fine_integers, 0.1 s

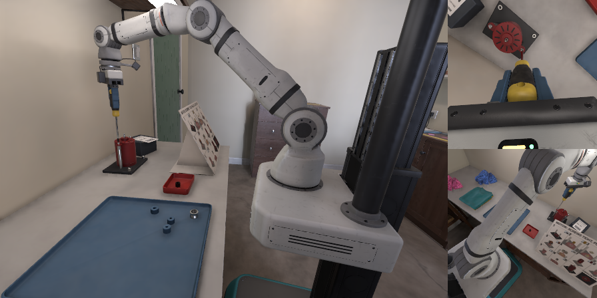R 731 -75 1054, 1 1 -100, -80 60 0, 31. Base. Camera 156 613 1164, 19 -93 -31, -97 -22 6
73128,-7544,105422,-13922,28056,103,3148,0,0,0

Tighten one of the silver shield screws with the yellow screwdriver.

73166,-7645,105387,-19462,24562,134,2182,0,6,0
